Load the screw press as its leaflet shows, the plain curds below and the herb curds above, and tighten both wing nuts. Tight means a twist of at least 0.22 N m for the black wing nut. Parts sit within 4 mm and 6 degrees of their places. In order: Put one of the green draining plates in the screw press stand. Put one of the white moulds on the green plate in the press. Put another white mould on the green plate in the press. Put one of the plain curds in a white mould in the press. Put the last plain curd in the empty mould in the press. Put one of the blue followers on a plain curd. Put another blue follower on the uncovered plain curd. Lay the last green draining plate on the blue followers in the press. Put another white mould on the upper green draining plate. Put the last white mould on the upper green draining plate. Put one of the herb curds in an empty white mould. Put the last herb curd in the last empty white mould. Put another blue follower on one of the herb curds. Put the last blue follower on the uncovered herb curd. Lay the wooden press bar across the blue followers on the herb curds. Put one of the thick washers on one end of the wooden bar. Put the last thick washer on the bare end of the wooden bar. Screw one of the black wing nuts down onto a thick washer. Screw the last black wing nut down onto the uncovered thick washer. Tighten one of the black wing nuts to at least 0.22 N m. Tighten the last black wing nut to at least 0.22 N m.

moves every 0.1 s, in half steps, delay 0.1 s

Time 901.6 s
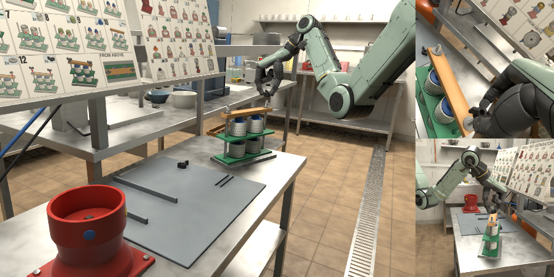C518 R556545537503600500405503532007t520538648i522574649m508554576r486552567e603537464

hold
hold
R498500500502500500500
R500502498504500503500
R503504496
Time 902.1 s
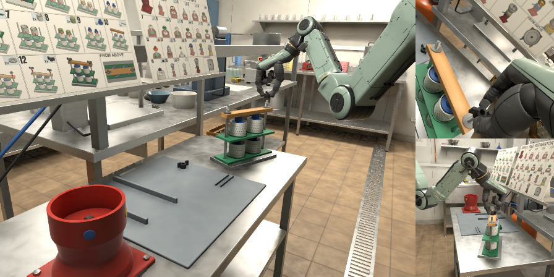C518 R556545538502600502405501533007t520538648i522574649m508554576r486552567e603538463

R503506496502500502500
R502510498
R502510500
R500510500
R500510500
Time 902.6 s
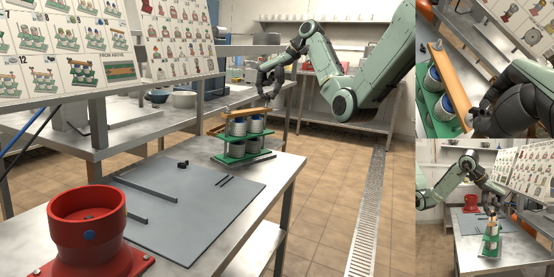C518 R556548537501600502405500532007t520538648i522574649m508554576r486552567e604539462

R500510500
R500508500
R500508500
R500510498
R500510498
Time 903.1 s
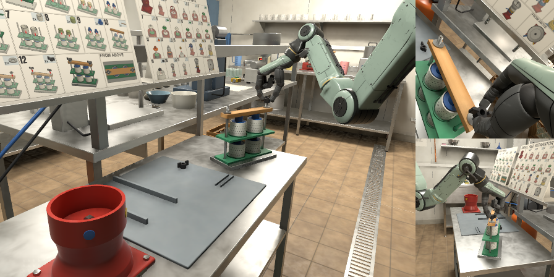C518 R556550537501600502405500533007t520538648i522574649m508554576r486552567e604540460

R500510500
R500510500
hold
hold
hold
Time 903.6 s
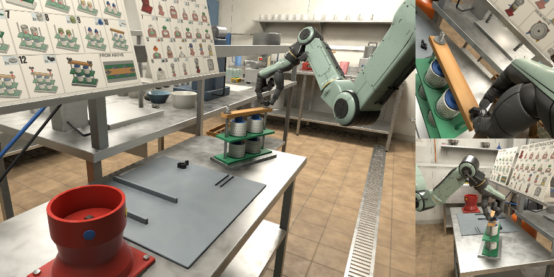C518 R556552537501600502405500533007t520538648i522574649m508554576r486552567e604541460

R500500498500498500500t501505499i500495499
Rt500499500i500499500
Ri500501500
Rt500499500
R504496499498500498500t500499500i500501500
R508492499496502497500
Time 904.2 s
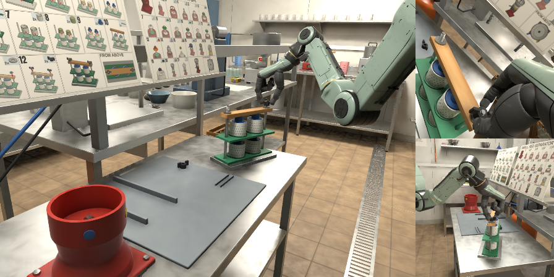C518 R557552537501600502405500532009t519536648i521576650m508554576r486552567e604540460

R513492504t500495500i499504499m500500501r500500501
R523494510t500491500i499508499m500499506r500498505
R538496514t500488501i498512499m500499507r501497508
R547498512t500490501i499512500m500500507r501497508
R547500498500500498500i499507499m500500507r500499506
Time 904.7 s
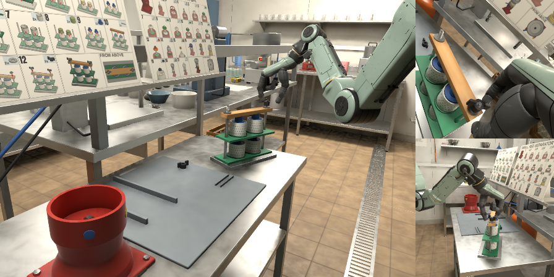C518 R564551539502600501405502532030t519524649i519594650m508553583r487549575e607539462

R540500478m500499506r500499504
R523500459i500497500r500500503
R502500450i501494501m500500502
R477500454i501494501r500500501
R457502467i501495500
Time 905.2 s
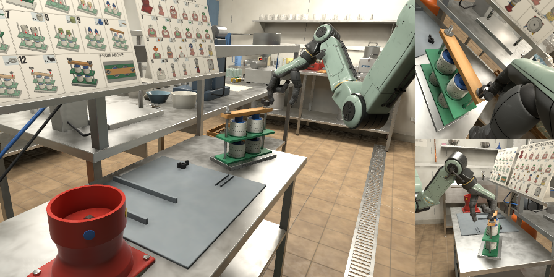C518 R570551531502600502406502533032t519522649i519594650m508553589r487549579e609544455

R449502492i501498500
R451502516
R467502539
R488500549i500503501
R513500547
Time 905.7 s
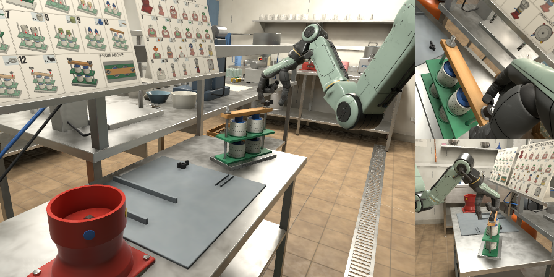C518 R559551534503600501405503532030t519522649i520588650m508553589r487548580e605540460

R534500538
R548500516i499501500
R550498494
R539500470
R525500458i500497499
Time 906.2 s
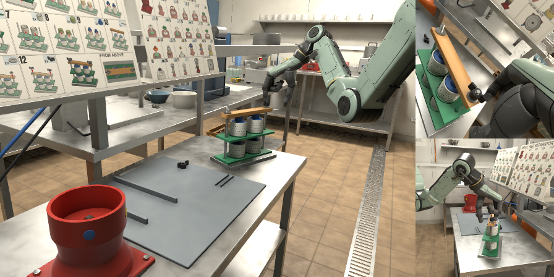C518 R569551539502600501405502532032t519522649i519594650m508553589r487548580e609541460

R511500469i500495499
R502500488
Ri501497500
Ri501497500
R497500495
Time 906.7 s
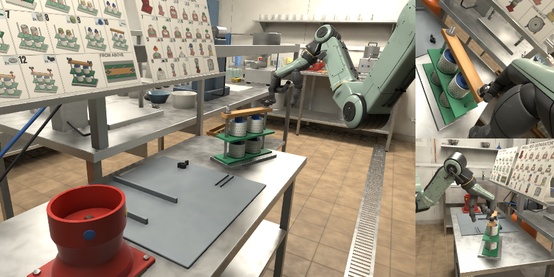C518 R571551534503600501405502533030t519522649i519590650m508553589r487548580e610542458

R487500480
R473502465
R458502475
R448502494i500501501
R454500521i500503501
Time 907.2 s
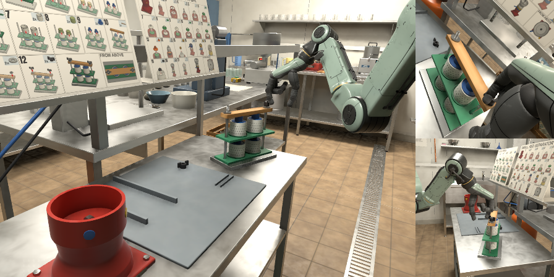C518 R563551529503600501405502532029t519522649i520587650m508553589r487548580e607544455

R467500541i500504501
R492500549i499505500
R517500547i499504500
R535500534i499504500
R546500514
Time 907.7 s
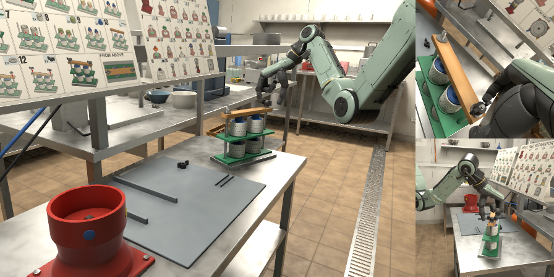C518 R562551540503600500405503532032t519522649i520593650m508553589r487548580e606539463

R548500490
R540500468i500497500
R520500453i500495499
R498500449i500494499
R473500457i501495499
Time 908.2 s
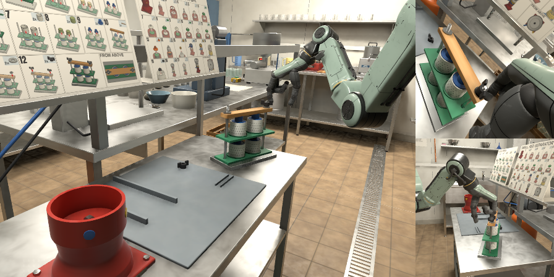C518 R570551533502600502406502533032t519522649i519593650m508553589r487548580e610543456

R454502474
R448502498
R454502521i500502501
R473500540i500503501
R494500550i500504501
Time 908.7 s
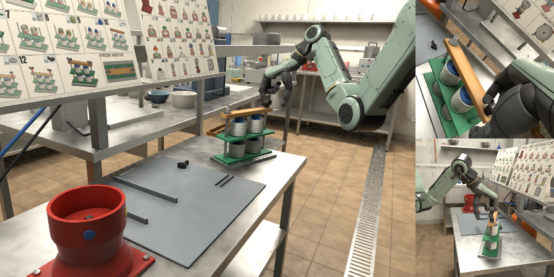C518 R559552531503600501405503532029t519522649i520587649m508553589r487548580e605542458

R519500546
R537500534i499503500
R539500512
R533498497
R519500493
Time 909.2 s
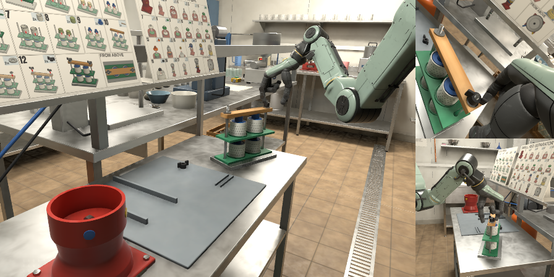C518 R566552539503600501405502532032t519522649i519594650m508553589r487548580e608540462

R507500497i500497500
Ri500496500
Ri500495500
hold
R496494501
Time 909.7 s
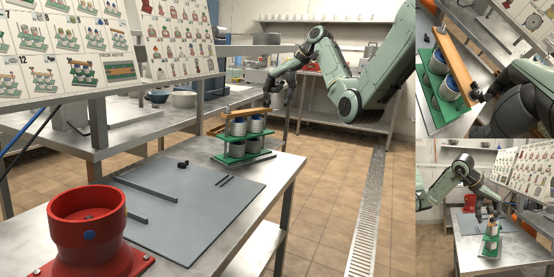C518 R567552539503600501405502532031t519522649i519592650m508553589r487548580e608540462

R489488502i501496500
R488474500i501496500
R482462497t500502500i500496500
R461460490500502500500t500505500i500495500
R434466481500504500500
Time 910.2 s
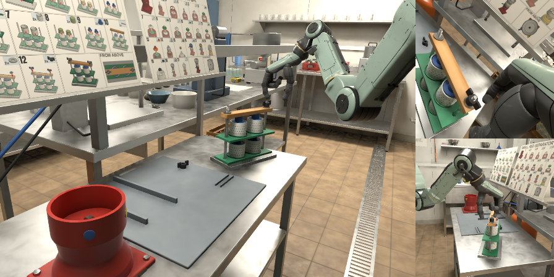C518 R563545539503600501406502533028t519523649i520587650m508553589r487548580e605537465

R412474478500504500500t500505500
R401486476500506500500t500504499i500495499r500500499
R396500477500506500500t500501500i500499500r501500500
R396510477500506502500t500501500r500500501
R400522478500506502500r500500501
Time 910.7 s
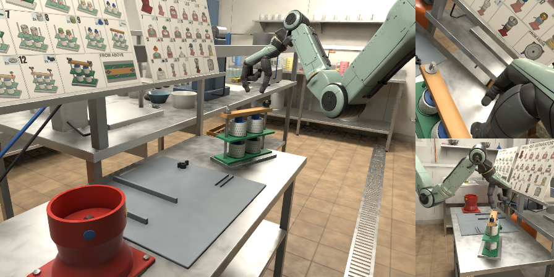C518 R534542532503600500408503538020t519528649i520583650m508553589r487548580e592536463

R403530476502506502500
R405536472502506502500
R410540469502506500500
R415542460502506500500
R419544450502506502500
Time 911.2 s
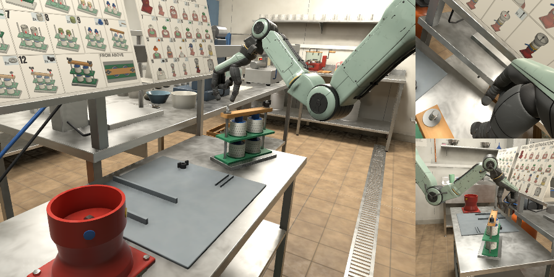C518 R511550525504600500410503543020t519529649i520583650m508553589r487548580e581537455

R426550443
R435556439500504502500
R443564438500506502500
R449570439502506502500
R455578442502506500500
